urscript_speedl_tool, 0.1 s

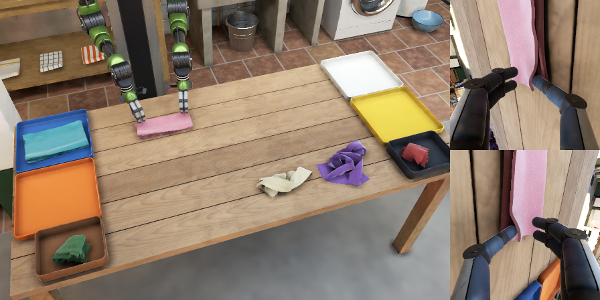R -399 1344 1404, 39 70 -60, 38 -71 -59, 23, tips 0 -21 145, 12 19 146, -12 19 146. L -198 1346 1469, 3 71 -71, -3 71 71, 22, tips 0 20 145, 12 -19 147, -12 -20 147. Base. Camera 1393, 0 74 67, 100 0 0

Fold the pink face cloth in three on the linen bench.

speedl(in_tool([0.024, -0.042, -0.045, 0.00, 0.00, 0.00]), a=5) # right
rq_move(208) # right
set_thumb([0.000, 0.000, 0.000]) # right
set_index([0.000, 0.000, 0.000]) # right
set_middle([0.000, 0.000, 0.000]) # right
speedl(in_tool([0.018, 0.045, -0.048, 0.00, 0.00, 0.00]), a=5) # left
rq_move(209) # left
set_thumb([0.000, 0.000, 0.000]) # left
set_index([0.000, 0.000, 0.000]) # left
set_middle([0.000, 0.000, 0.000]) # left
set_base([0.000, 0.000, 0.00])
